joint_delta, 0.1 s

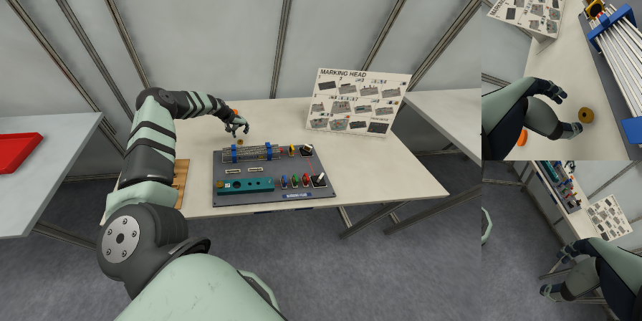R joints 149 36 -66 97 -69 -42 -80, 322 -484 183, 0 0 -100, 57 82 0, 51, tips 12 8 104, 20 71 105, 5 71 105, -8 34 56. L joints 111 53 25 65 8 -25 -72, 589 457 69, 0 0 -100, -95 31 0, 46, tips 13 -10 104, 20 -68 105, 5 -68 105, -8 -34 55. Torso joints 777. Base. Head 40 52. Camera 111 48 654, 47 40 -78, 64 -76 0

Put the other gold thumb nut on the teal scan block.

R500500500500500500500501t500499500i500500500m500500500r500500500 L452492517479482525527499t500500500i500500500m500500500r500500499 B500500500
